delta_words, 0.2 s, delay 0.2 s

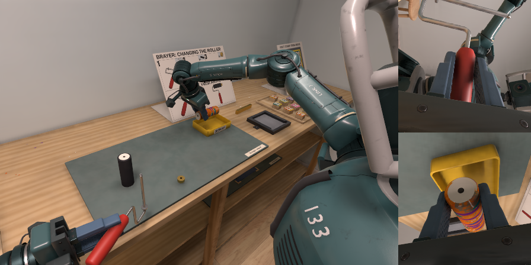R 38 408 760, 36 88 31, -65 -1 76, 35. L -136 396 259, 85 -2 52, -3 -100 0, 24. Base. Camera 1301, 4 54 84, 100 -7 0

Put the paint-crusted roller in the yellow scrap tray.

R right 1 away 3 ccw 1 tipright 1 close 12 L right 0 close 15
